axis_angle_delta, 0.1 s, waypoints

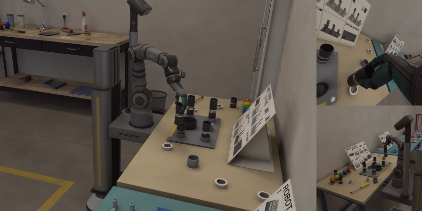R 343 -304 192, 0 0 -100, 69 -72 0, 33, tips 13 16 104, 18 62 105, 4 61 105. Base. Camera 594 -1607 701, -25 90 -36, 96 28 5

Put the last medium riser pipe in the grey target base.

position: 4.5 10.1 0.6; rotation: 0.03 0.02 1.00 11.0; gripper: 1.9; thumb: 0.2 1.7 -0.4; index: 0.0 -1.0 -0.2; middle: 0.0 -0.7 -0.2
